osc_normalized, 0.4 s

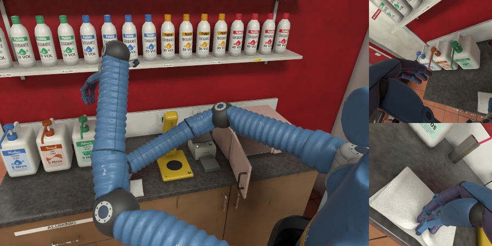R 883 -121 882, -3 3 -100, 69 -72 -4, 4, tips 14 29 144, 23 45 142, 6 50 143, -10 41 138. L 874 -70 1376, 0 0 -100, -100 0 0, 116, tips 15 27 139, 23 -111 142, 6 -111 142, -10 -112 137. Camera 176 569 1821, 42 -76 -50, -87 -49 3

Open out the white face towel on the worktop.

[0.007, -0.009, -0.004, 0.000, 0.000, 0.000, 1.00, 0.000, 0.000, 0.000, 0.000, 0.000, 0.000, 0.000, 0.000, 0.000, 0.000, 0.000, 0.000, 0.000, 0.000, 0.000, 0.000, 0.000, 0.000, -1.00, 0.000, 0.000, 0.000, 0.000, 0.000, 0.000, 0.000, 0.000, 0.000, 0.000, 0.000, 0.000]
